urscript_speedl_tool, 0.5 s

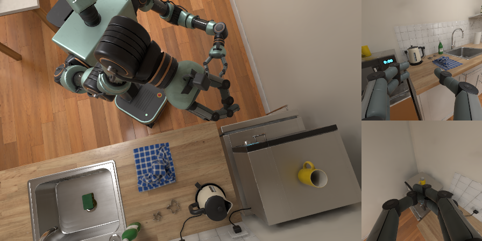R 102 396 88, 82 46 -34, -41 7 -91, 0, tips 0 2 136, 12 -9 141, -12 -7 141. L 177 960 414, -17 5 -98, -96 20 17, 50, tips 0 34 145, 12 -33 147, -12 -33 147. Camera 1225, 0 99 17, 100 0 0

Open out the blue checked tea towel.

speedl(in_tool([0.002, -0.001, 0.000, 0.00, 0.00, 0.00]), a=5) # right
rq_move(254) # right
set_thumb([0.000, 0.000, 0.000]) # right
set_index([0.000, 0.000, 0.000]) # right
set_middle([0.000, 0.000, 0.000]) # right
speedl(in_tool([0.002, -0.024, 0.005, -0.06, 0.08, -0.21]), a=5) # left
rq_move(153) # left
set_thumb([0.000, 0.000, 0.000]) # left
set_index([0.000, 0.000, 0.000]) # left
set_middle([0.000, 0.000, 0.000]) # left
